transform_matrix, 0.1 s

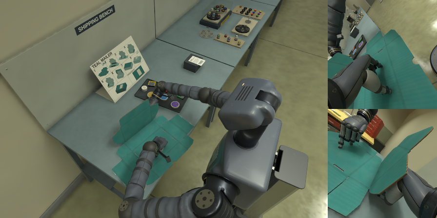R 600 -237 36, 6 40 -92, 16 90 40, 1, tips 18 35 106, 18 60 109, 6 43 72, -10 40 64, -21 39 58. L 418 -76 17, 15 -2 -99, 11 99 0, 49, tips 13 -2 126, 14 -87 128, 6 -45 63, -10 -43 56, -22 -41 51. Base. Camera 107 454 1152, 30 -56 -77, -88 -47 -1
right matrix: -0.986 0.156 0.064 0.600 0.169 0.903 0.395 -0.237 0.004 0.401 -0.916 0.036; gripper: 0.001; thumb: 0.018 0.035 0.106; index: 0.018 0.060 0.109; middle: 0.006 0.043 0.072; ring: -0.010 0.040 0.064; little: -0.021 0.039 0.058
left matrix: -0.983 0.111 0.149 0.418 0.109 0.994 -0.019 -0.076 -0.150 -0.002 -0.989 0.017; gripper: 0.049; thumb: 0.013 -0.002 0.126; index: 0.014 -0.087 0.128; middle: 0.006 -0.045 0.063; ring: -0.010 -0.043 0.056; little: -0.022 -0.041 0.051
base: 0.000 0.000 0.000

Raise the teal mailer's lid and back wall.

right matrix: -0.986 0.151 0.066 0.602 0.165 0.907 0.387 -0.230 -0.002 0.393 -0.920 0.015; gripper: 0.000; thumb: 0.019 0.048 0.099; index: 0.021 0.046 0.101; middle: 0.006 0.043 0.070; ring: -0.010 0.041 0.062; little: -0.021 0.040 0.056
left matrix: -0.984 0.111 0.141 0.420 0.109 0.994 -0.017 -0.070 -0.142 -0.001 -0.990 0.003; gripper: 0.034; thumb: 0.015 -0.012 0.127; index: 0.015 -0.083 0.128; middle: 0.006 -0.045 0.064; little: -0.021 -0.042 0.052
